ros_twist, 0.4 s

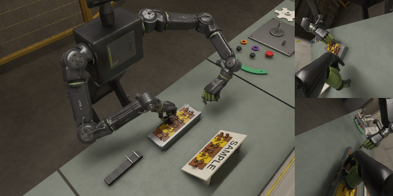R 378 33 35, 25 0 -97, -1 100 0, 0, tips 18 37 106, 18 57 108, 7 44 64, -10 42 57, -21 42 52. L 468 271 50, 23 -11 -97, 43 90 0, 32, tips 15 -14 124, 15 -79 125, 7 -43 74, -10 -40 66, -21 -40 59. Base. Camera 872 -555 1066, -49 45 -75, 70 72 -3

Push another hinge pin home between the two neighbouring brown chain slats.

right_twist: {linear: {x: 0.036, y: -0.001, z: 0.002}, angular: {x: 0.00, y: 0.00, z: 0.00}}
right_gripper: {position: 0.000}
right_thumb: {thumb_x: -0.001, thumb_y: -0.008, thumb_z: 0.004}
right_index: {index_x: 0.000, index_y: 0.008, index_z: 0.004}
right_middle: {middle_x: 0.000, middle_y: 0.000, middle_z: 0.000}
right_ring: {ring_x: 0.000, ring_y: 0.000, ring_z: 0.000}
right_little: {little_x: 0.000, little_y: 0.000, little_z: 0.000}
left_twist: {linear: {x: 0.000, y: 0.000, z: 0.000}, angular: {x: 0.00, y: 0.00, z: 0.00}}
left_gripper: {position: 0.032}
left_thumb: {thumb_x: 0.000, thumb_y: 0.000, thumb_z: 0.000}
left_index: {index_x: 0.000, index_y: 0.000, index_z: 0.000}
left_middle: {middle_x: 0.000, middle_y: 0.000, middle_z: 0.000}
left_ring: {ring_x: 0.000, ring_y: 0.000, ring_z: 0.000}
left_little: {little_x: 0.000, little_y: 0.000, little_z: 0.000}
cmd_vel: {linear: {x: 0.000, y: 0.000}, angular: {z: 0.000}}
